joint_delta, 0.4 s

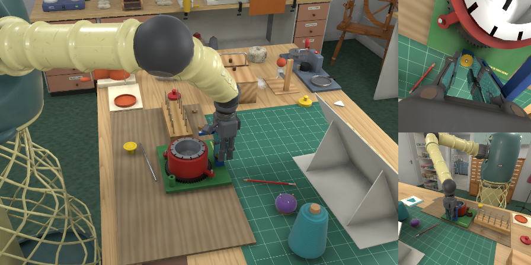R joints 109 47 38 104 -85 -51 52, 701 -328 72, 0 0 -100, 4 100 0, 24. Torso joints 844. Base. Camera 219 -1276 919, 31 75 -58, 92 -38 0

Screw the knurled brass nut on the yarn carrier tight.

R502499492498504507702495 T503 B500500500
